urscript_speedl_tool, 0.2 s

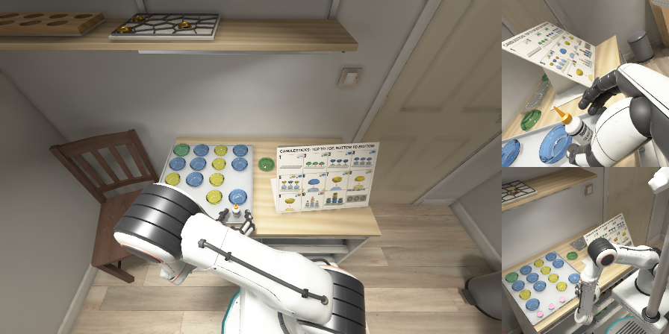R -59 771 382, 16 36 92, 98 0 -18, 65, tips 21 23 177, 33 109 178, 9 110 178, -14 57 93, -31 56 84. Base. Head 0 50. Camera 828, 0 77 64, 100 0 0

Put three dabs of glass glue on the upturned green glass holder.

speedl(in_tool([-0.004, 0.000, 0.037, 0.00, 0.00, 0.00]), a=5)
rq_move(134)
set_thumb([0.000, 0.000, 0.000])
set_index([0.000, 0.000, 0.000])
set_middle([0.000, 0.000, 0.000])
set_ring([0.000, 0.000, 0.000])
set_little([0.000, 0.000, 0.000])
set_base([0.000, 0.000, 0.00])
set_head([0.00, 0.00])
